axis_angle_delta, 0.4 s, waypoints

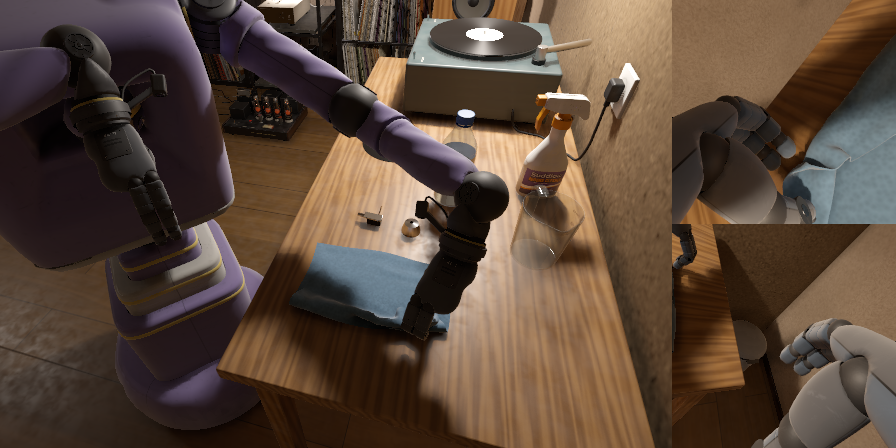R 409 59 220, 0 0 -100, 100 0 0, 83, tips 17 -11 104, 26 92 107, 7 92 107. L 641 355 36, 1 -2 -100, -47 88 -2, 38, tips 17 -14 106, 26 -67 106, 7 -67 106. Camera 883 89 566, -65 33 -69, 48 87 -4

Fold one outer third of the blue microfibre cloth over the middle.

right position: 0.0 0.0 0.0; rotation: 0.75 -0.64 0.17 0.1
left position: 0.0 0.0 -0.5; rotation: 0.34 0.00 0.94 0.2; gripper: 3.1; thumb: 0.0 -0.7 0.0; index: 0.0 0.5 0.0; middle: 0.0 0.5 0.0
